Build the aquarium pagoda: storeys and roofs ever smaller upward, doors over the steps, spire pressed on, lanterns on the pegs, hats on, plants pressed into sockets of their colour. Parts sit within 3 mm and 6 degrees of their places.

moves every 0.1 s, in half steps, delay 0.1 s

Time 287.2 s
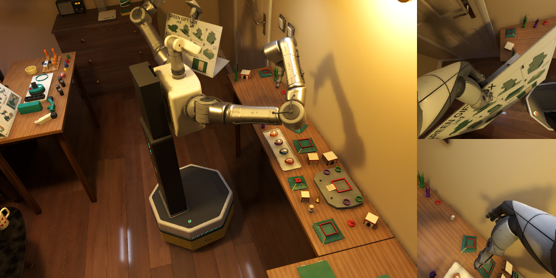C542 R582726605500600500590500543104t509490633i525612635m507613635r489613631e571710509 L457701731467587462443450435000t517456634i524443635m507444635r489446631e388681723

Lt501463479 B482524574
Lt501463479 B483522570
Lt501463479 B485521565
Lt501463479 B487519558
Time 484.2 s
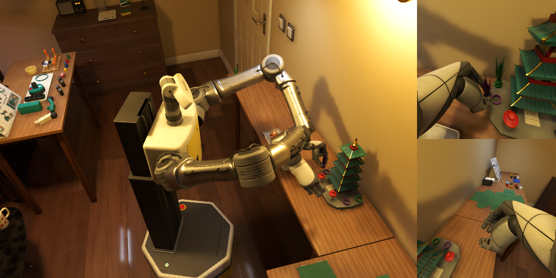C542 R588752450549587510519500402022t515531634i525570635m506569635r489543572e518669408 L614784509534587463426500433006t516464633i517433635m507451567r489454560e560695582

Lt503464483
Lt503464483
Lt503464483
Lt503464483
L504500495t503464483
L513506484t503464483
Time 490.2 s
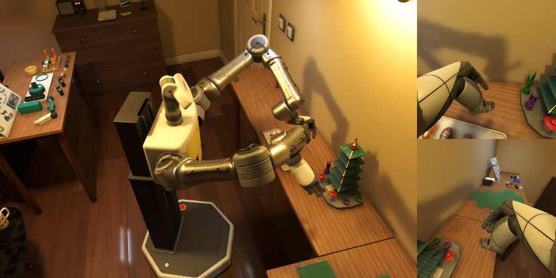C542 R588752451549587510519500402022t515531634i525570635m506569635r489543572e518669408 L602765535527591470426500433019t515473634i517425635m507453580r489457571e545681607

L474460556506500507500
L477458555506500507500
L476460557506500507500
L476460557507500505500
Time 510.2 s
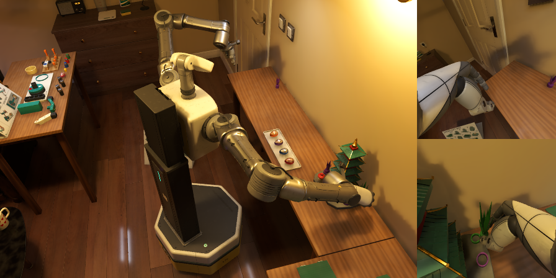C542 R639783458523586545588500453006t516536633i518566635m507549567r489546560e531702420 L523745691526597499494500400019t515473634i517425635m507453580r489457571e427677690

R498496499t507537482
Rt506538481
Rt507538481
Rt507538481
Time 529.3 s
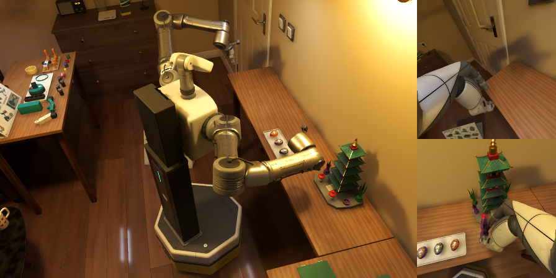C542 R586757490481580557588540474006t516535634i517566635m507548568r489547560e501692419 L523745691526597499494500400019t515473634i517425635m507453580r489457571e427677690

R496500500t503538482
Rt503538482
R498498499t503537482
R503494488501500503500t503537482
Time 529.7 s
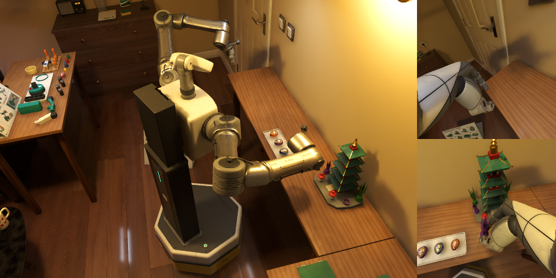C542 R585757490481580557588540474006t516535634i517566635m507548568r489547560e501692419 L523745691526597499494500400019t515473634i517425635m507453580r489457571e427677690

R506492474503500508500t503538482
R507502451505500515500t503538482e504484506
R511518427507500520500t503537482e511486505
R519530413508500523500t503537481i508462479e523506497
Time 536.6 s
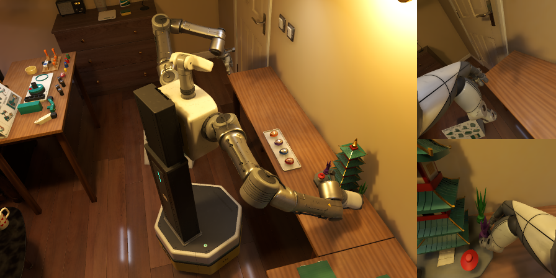C542 R628790460510587549596505472010t516532634i517568635m507548568r489547560e525707418 L516760692522597492489495401073t511493634i525403636m506404636r489403631e422682692

R494480484t499493500i500507500m500500502r500498504 L466568510491508505500t501496500i500505500m500505500r500505500
R489466474498500499500t499493501i500507501m500499508r500497507 L464568509492506503500t501497500i500505500m500504500r500505500
R485450468t500497500i500503500m500500508r500497507 L464566509494506504500t500499500i500501500m500501500e488518504
R482436471496498500500m500500507r500499506 L466566508494508504500t501486499i500508500m500505499e490516502
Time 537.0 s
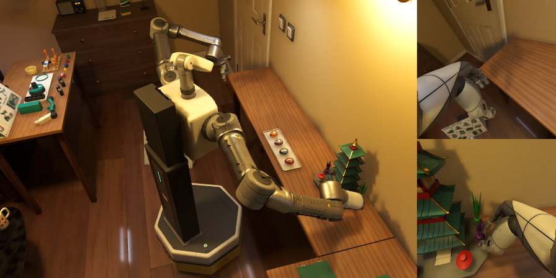C542 R627785456511587548596504471019t514526634i517575635m507547573r489544566e522707417 L508775694518597486484489402059t513486634i525411635m506412636r489411631e417688693

R478424484491496501500t500501500m500499504r500500504 L466566508494508504500t500499500i500502500m500501500e492518503
R475414503488494504500m500499504 L466568510494506504500i500501500
R472408521483492504500 L466568510493506506500
R471406533481490503500e478452510 L466568508493506506500
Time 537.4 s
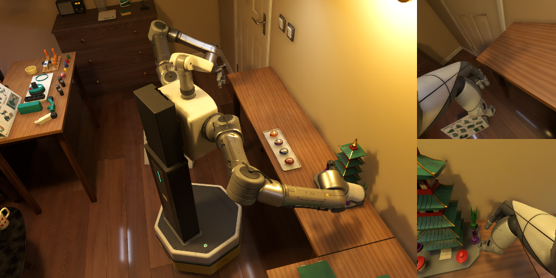C542 R622769454508590542596503474018t515526634i517575635m507547579r489544571e514700417 L501790695513597480479483404054t513484634i525414635m506414636r489413631e415692694

R469404537481490503500e480460511 L466566508494508504500
R470406535481492505500e484460513 L466566508494508504500
R468406536481492505500e488466512 L466568508494508504500
R465412542481490503500 L468566508494506504500
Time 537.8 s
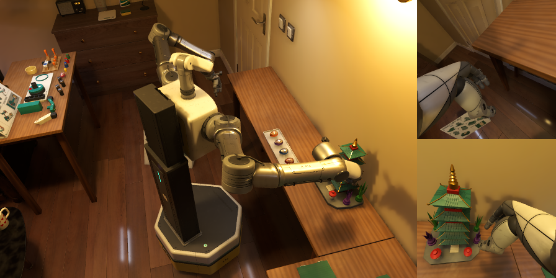C542 R616749461505596529598502479018t515526634i517575635m507547580r489544571e509690420 L494805697508596475474478406055t513485634i525414636m506413636r489413631e416696695

R459424548481490503500 L466566508493506506500
R452444554481492505500 L466566508495508507500
R447466560480492502500 L468568508496508505500
R446486562481490503500 L468568508496508505500e524524510
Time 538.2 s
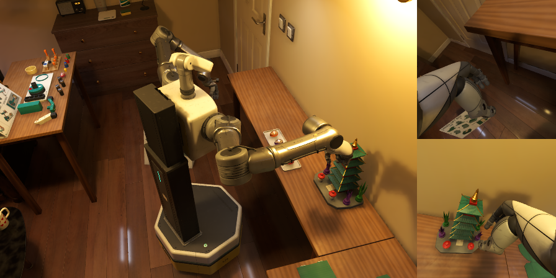C542 R607735471502599515599501485018t515526634i517575635m507547580r489544571e506683422 L487820698502595470470472409055t513485634i525414636m506413636r489413631e418702697

R447502560484492502500e508488506 L466566508494508504500
R453514552486494503500e518504499 L469564507493508506500
R461516542488494502500e524512495 L467566506495508507500e514540508
R472514532493496501500e520508498 L469566507496508505500e506548507
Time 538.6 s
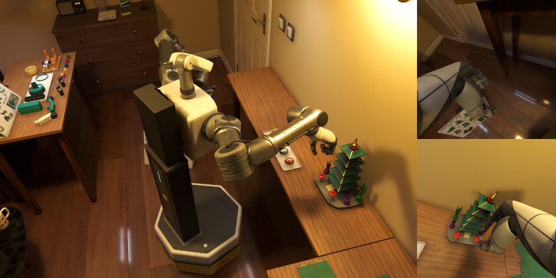C542 R596736482501600502599500490018t515526634i517575635m507547580r489544571e506681424 L480835700496594465465466413055t513485634i525414636m506413636r489413631e423707699

R484506517 L466566508496506505500
L466566508496506505500
L469566507496508505500
L469568507495508507500e516550504
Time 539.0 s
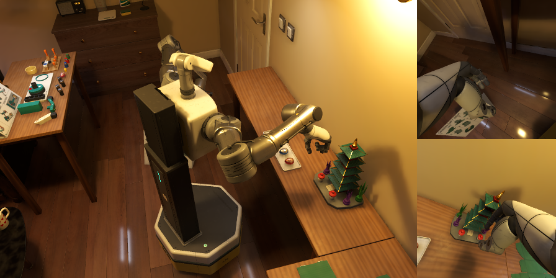C542 R593737485500600500600500491018t515526634i517575635m507547580r489544571e508682423 L473850701490592462462461416055t513485634i525414636m506413636r489413631e426717701

R499498497 L469566507497508507500e508554501
L466566508498508506500e503560499
L468566508496508505500e503558497
L468568508496508505500e506558496
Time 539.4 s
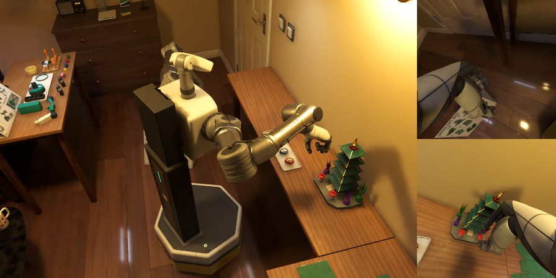C542 R593737485500600500600500491018t515526634i517575635m507547580r489544571e508681423 L466865703483590459459456420055t513485634i525414636m506413636r489413631e428729701

L468568508496508505500
L469562507496508505500
L474554506498506504500
L479542504499504502500
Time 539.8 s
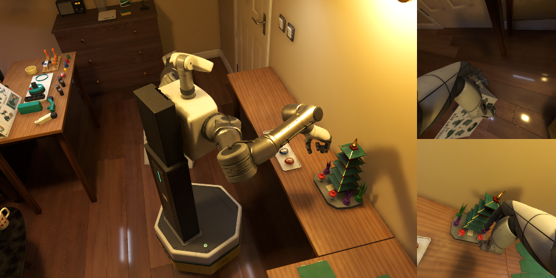C542 R593737485500600500600500491018t515526634i517575635m507547580r489544571e508682423 L460879704476587457456451425055t513485634i525414636m506413636r489413631e428742700

L488520504
hold
hold
hold
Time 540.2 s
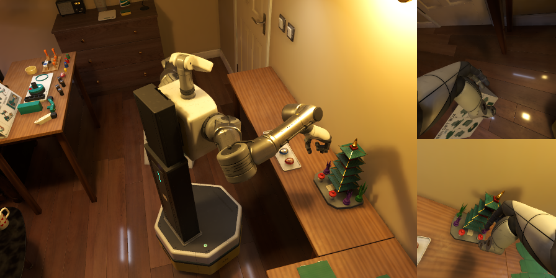C542 R593737485500600500600500491018t515526634i517575635m507547580r489544571e508682423 L457883705475587457456450425055t513485634i525414636m506413636r489413631e426748699

hold
L501498498
R499500497 L502498501
L502500501
R499500497
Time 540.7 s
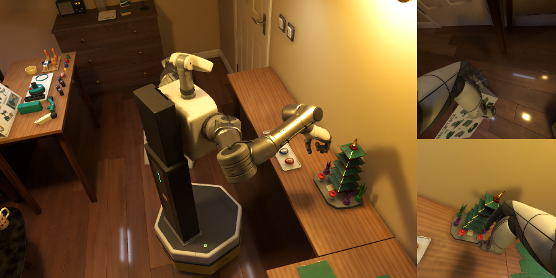C542 R593737485500600500600500491018t515526634i517575635m507547580r489544571e508682423 L458883705475587457456450425055t513485634i525414636m506413636r489413631e426748699

hold
hold
B500502501
B501510505
B502522511
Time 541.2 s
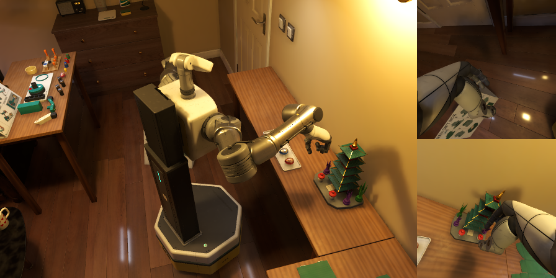C542 R593737486500600501600500491018t515526634i517575635m507547580r489544571e508682424 L457883705475587457456451425055t513485634i525414636m506413636r489413631e426748699

B504535518
B505546524
B505554528
B505560530
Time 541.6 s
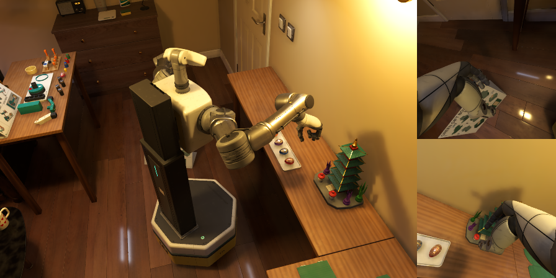C542 R589737509500600500600500497018t515526634i517575635m507547580r489544571e508682439 L439883720478587456460450423055t513485634i525414636m506413636r489413631e411748709

L498496499500500500500 B505563532
B505563532
L501500498 B505559530
B505553527
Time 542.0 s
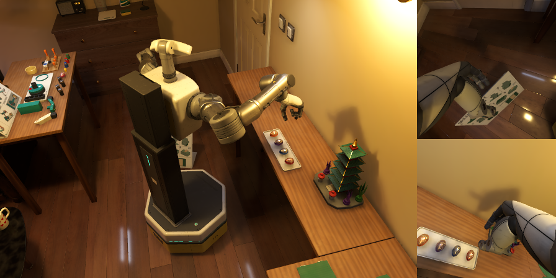C542 R577737545500600500600500507018t515526634i517575635m507547580r489544571e503682467 L409883741482587454468450419055t513485634i525414636m506413636r489413631e382748728

B504543523
B503533517
B502520510
hold
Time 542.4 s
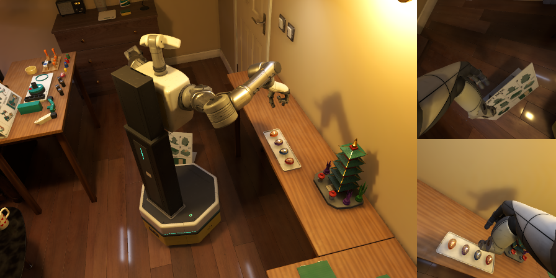C542 R568737568500600500599500513018t515526634i517575635m507547580r489544571e499682487 L388884753485587453473450418055t513485634i525414636m506413636r489413631e360748739

hold
hold
L498498499
hold
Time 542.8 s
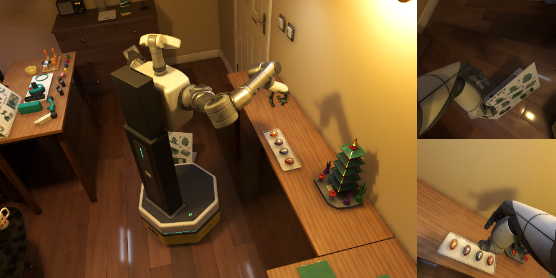C542 R568737568500600501599500513018t515526634i517575635m507547580r489544571e498682489 L388883753485587453473450417055t513485634i525414636m506413636r489413631e358748740

hold
hold
hold
R499502497 L501500498
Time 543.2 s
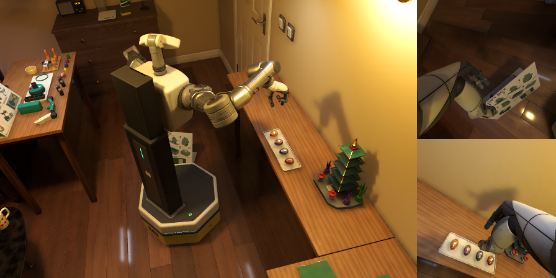C542 R568737569500600500599500513018t515526634i517575635m507547580r489544571e498682489 L387883753485587453473450417055t513485634i525414636m506413636r489413631e358748740

R499510497e502510501 L500508500e500512500
R499522497e502526501 L498524499e500526500
R498536499e502538501 L498538499e500540500
R498548499e504542502 L500548500e501550498
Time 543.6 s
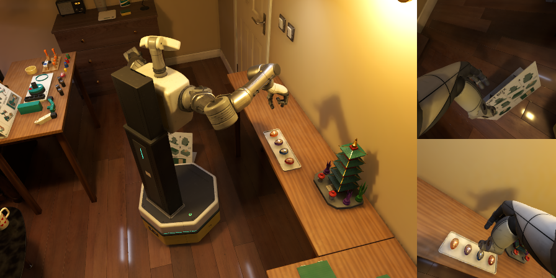C542 R568741568500600500599500513018t515526634i517575635m507547580r489544571e498684489 L387887753485587453473450417055t513485634i525414636m506413636r489413631e358751740

R501552498e504542502 L500550500e501552498
R501548498e502542501 L499546497e501548498
R499544497e502544501 L499542497e500544500
R498542499e502544501 L500540500e500544500
